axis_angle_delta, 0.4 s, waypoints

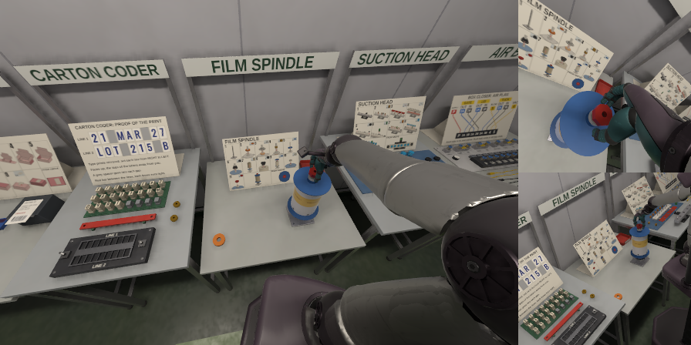R 496 60 336, -1 0 -100, 99 15 -1, 54, tips 15 12 125, 23 81 125, 7 81 125, -10 40 66, -21 40 59. Base. Head 13 48. Camera 18 171 826, 65 15 -74, 22 -98 0

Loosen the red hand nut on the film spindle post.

position: 0.0 0.1 0.1; rotation: -0.02 -0.01 -1.00 27.7; gripper: 5.3; thumb: 0.0 0.0 0.0; index: 0.0 0.0 0.0; little: -0.1 0.0 0.0
base: 0.0 0.0 0.0
head: -0.1 0.0
